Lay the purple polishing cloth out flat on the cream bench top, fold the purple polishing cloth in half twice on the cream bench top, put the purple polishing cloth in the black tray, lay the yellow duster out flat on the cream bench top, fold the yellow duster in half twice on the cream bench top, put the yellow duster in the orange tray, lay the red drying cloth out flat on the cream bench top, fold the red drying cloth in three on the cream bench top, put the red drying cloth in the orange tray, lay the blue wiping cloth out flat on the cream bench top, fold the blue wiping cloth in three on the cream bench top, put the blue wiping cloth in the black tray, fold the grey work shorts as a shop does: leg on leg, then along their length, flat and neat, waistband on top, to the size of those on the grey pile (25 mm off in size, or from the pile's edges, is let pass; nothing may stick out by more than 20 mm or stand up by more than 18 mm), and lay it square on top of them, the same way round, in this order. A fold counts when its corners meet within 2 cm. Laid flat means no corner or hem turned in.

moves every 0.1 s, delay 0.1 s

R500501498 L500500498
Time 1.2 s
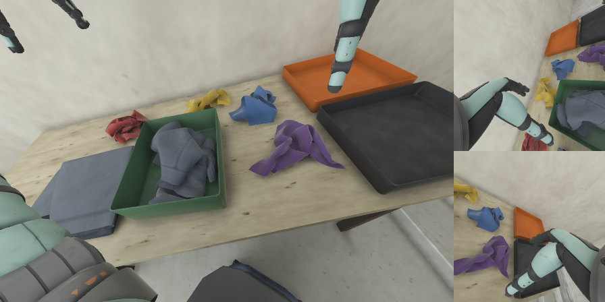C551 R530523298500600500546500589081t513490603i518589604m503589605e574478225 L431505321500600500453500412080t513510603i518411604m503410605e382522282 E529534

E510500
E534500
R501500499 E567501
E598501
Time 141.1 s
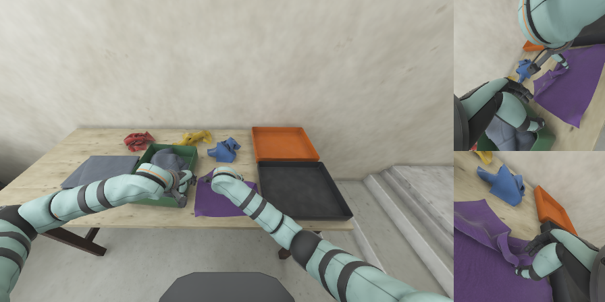C544 R508643338499600497557503582033t513516605i518562606m503562606e553615275 L466618322499600500466500406042t513488604i518433605m504433605e387582276 E500540

R496500504502507499500i500501500e490496504
R498502502501506499500
R499505501501504500500
R500507501
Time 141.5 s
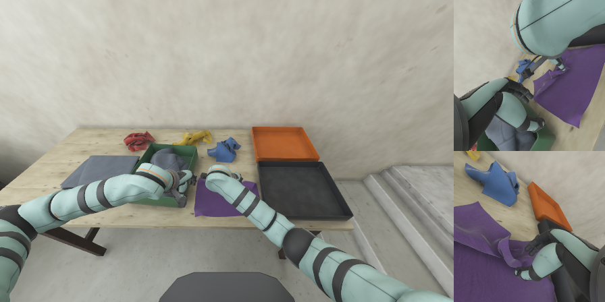C544 R506643340500600499565501576035t513515605i518563605m503563606e548613275 L466617322500600500466500406042t513488604i518433605m504433605e387582276 E500540

R501509500
R500510499
R500511499
R500510499
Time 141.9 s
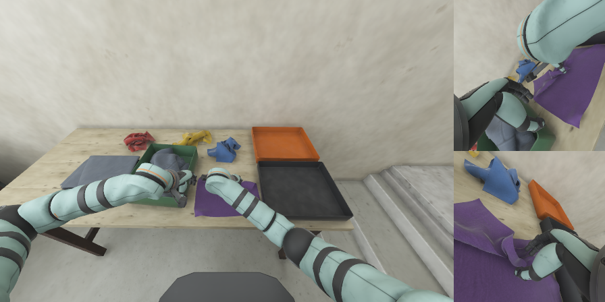C544 R506647340500600500566500575035t513515605i518563605m503563606e549613276 L466617322500600500466500406042t513488604i518433605m504433605e387582276 E500540

R500509499
R501508499
R501505499
hold
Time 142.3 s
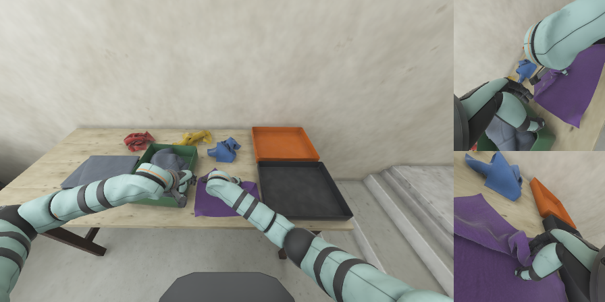C544 R506651340500600500566500575035t513515605i518563605m503563606e549613276 L466617322500600500466500406042t513488604i518433605m504433605e387582276 E500540

R500501499
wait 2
Rt500502500i500498500m500498500
Rt500508500i500493500m500492500
Rt500513500i500488500m500487500
Rm500491500
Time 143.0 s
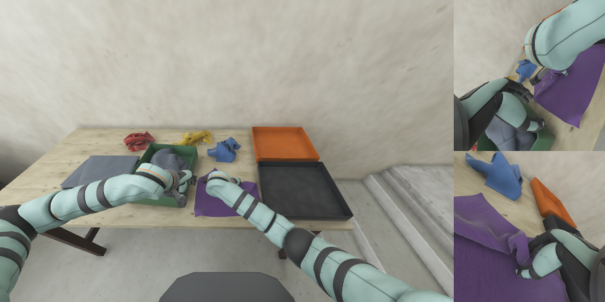C544 R506651340500600500566500575026t513520605i518559606m503558606e549613276 L466617322500600500466500406042t513488604i518433605m504433605e387582276 E500540

Rt500505499i500496499m500498499
Rt500509497i500493498m500496498
Rt501511496i500492497m500495498
Ri500494498
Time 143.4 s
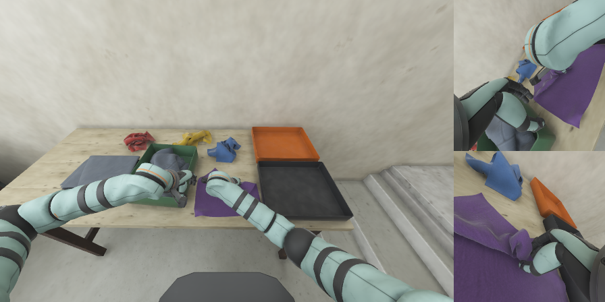C544 R506651340500600500566500575006t513531603i518549604m503550605e549613276 L466617322500600500466500406042t513488604i518433605m504433605e387582276 E500540

hold
Rt500503499
hold
hold
Rt500503499
Ri500498500
hold
Rm500499500
Ri499497499
hold
Rt501503499
Ri500497499
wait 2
R501498500
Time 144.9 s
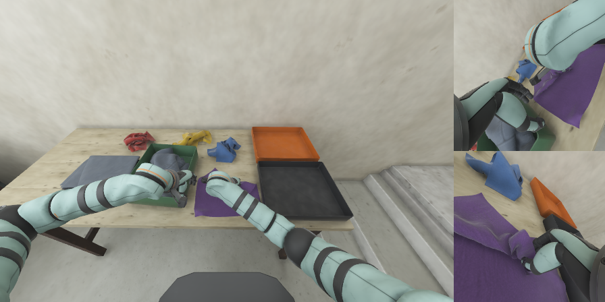C544 R506651340500600500566500575000t513536602i517546604m503546604e549613276 L466617322500600500466500406042t513488604i518433605m504433605e387582276 E500540

R501495500
R501493501
R502491501
R503490501500501499500e499497504
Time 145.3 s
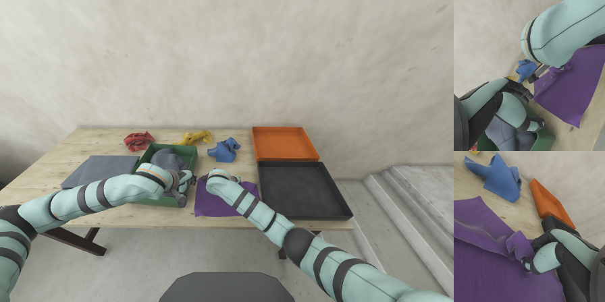C544 R506649341499600500566501575000t513536602i517546604m503546604e549613276 L466617322500600500466500406042t513488604i518433605m504433605e387582276 E500540

R503489502
R504488506500498500500
R506489509500496500500
R507489511500495500500
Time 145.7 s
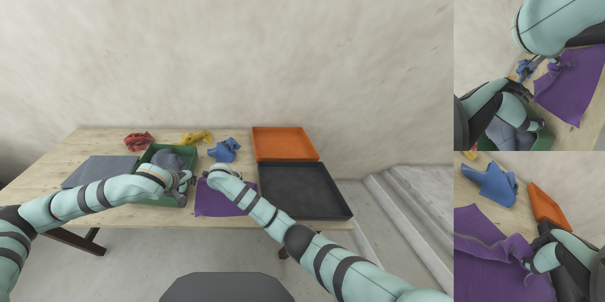C544 R508643343500600500565500576000t513536602i517546604m503546604e549612277 L466618322500600500466500406042t513488604i518433605m504433605e387582276 E500540

R508489512500494500500
R508489512500493500500
R508489512500493500500
R508488512500494500500
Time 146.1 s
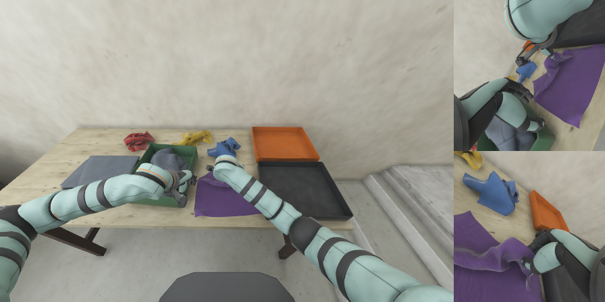C544 R511638349500600499557500582000t513536602i517546604m503546604e553609281 L466618322500600500466500406042t513488604i518433605m504433605e387582276 E500540

R509489512500494500500
R507491509500495500500
R505494506500497500500
R503497503501498500500
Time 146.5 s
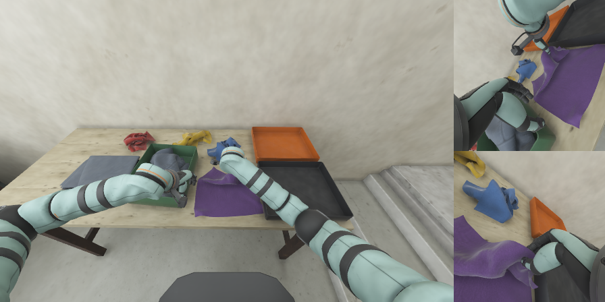C544 R514634354501600499550501586000t513536602i517546604m503546604e557606285 L466618322500600500466500406042t513488604i518433605m504433605e387582276 E500540

hold
hold
hold
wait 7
R501501504500497500500
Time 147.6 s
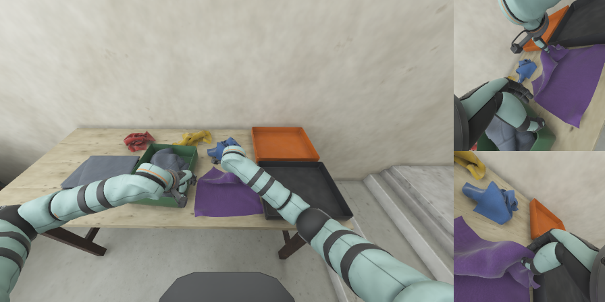C544 R515633354501600500549500587000t513536602i517546604m503546604e558606286 L466617322500600500466500406042t513488604i518433605m504433605e387582276 E500540

R503501509499494500500e510491509
R504502514499491501500
R505502518500488501500
R506502519501487501500
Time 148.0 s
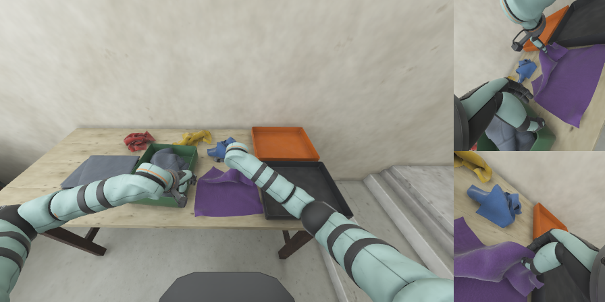C544 R516633359500600499540501592000t513536602i517546604m503546604e562602289 L466617322500600500466500406042t513488604i518433605m504433605e387582276 E500540

R506502519500487501500
R506502519500486500500
R506503518501487500500
R505506515501489501500
